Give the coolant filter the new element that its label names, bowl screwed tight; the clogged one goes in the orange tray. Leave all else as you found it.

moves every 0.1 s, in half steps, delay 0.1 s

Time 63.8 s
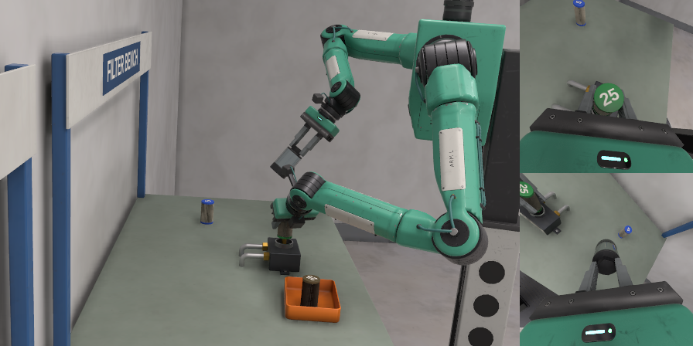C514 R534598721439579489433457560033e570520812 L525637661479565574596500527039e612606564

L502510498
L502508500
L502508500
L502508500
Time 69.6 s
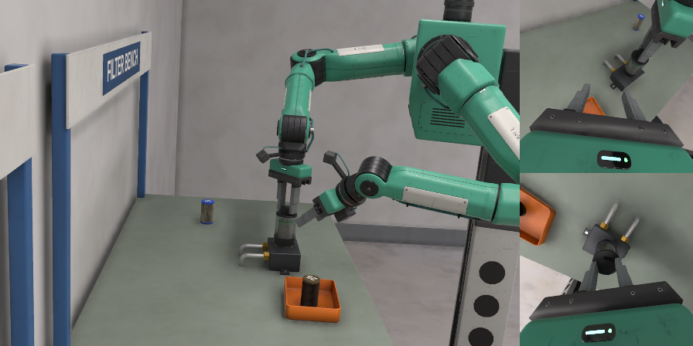C514 R526625653500600500436500577033e540539739 L536617613445564553569500572062e655583554

R504500501500594500500
R504500501500602500500
R504500501500602500500
R504500501500602500500
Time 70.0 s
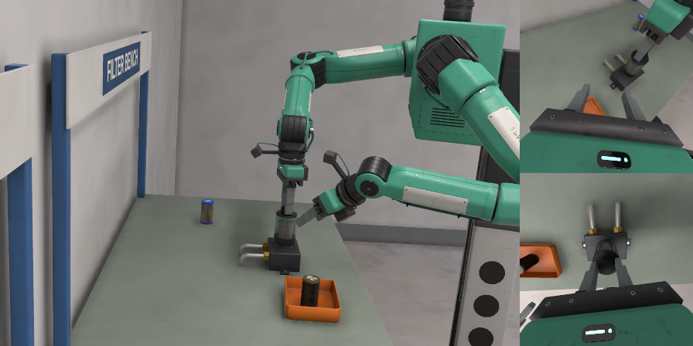C514 R526625653500600500505500600033e541542740 L536617613445564553569500572062e655583554

R504500501500602500500
R504500499500604500500
R504500499500604500500
R504500499500602500500
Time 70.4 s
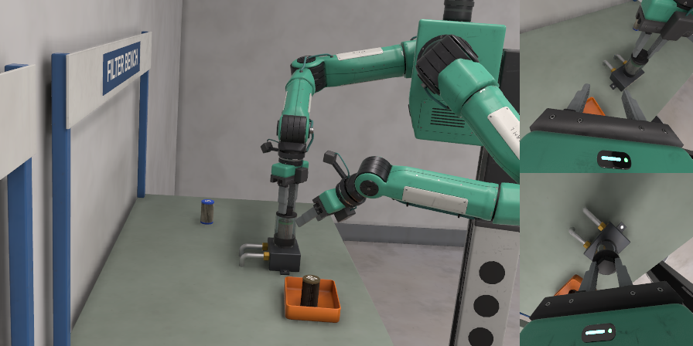C514 R526625653500600500575500567033e542545741 L536617613445564553569500572062e655583554

R504500499500602500500
R504500499500602502500
R504500499500602502500
R502498498500602500500
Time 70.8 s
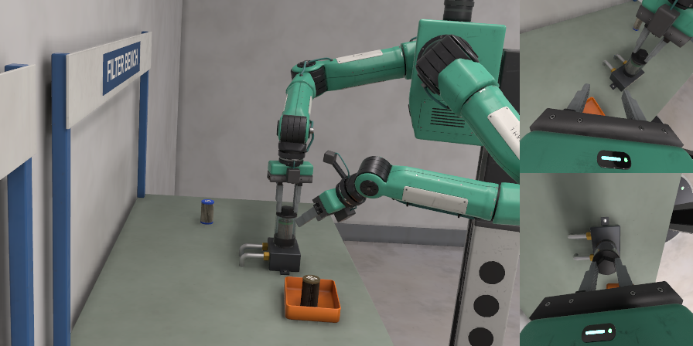C514 R526625653500600500600500504033e542547742 L536617613445564553569500572062e655583554

R502498498500604502500
R502498498500604502500
R502498498500602502500
R502498498500604502500
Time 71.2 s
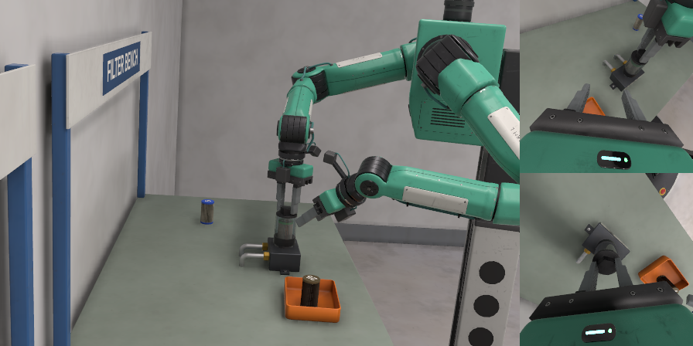C514 R526625653500600500566500425033e544553743 L536617613445564553569500572062e655583554

R502498498500602502500
R502498498500602502500
R502498498500604502500
R502498498500604502500
